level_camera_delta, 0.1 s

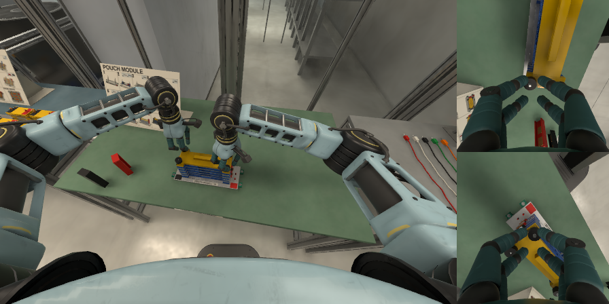R -4 459 280, 0 100 -1, -73 0 -69, 14, tips 18 -15 131, 19 15 131, -19 15 131, -19 -15 131. L -176 459 360, 0 100 0, -3 0 -100, 13, tips 18 15 131, 19 -15 131, -19 -15 131, -19 15 131. Base. Head 0 54. Camera 623, 0 82 58, 100 0 0

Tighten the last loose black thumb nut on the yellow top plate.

R501498507500430500499t500500501i500500500m500500500r500500500 L499498494500430500500t500500500i500501500m500500500r500499500 B500500500
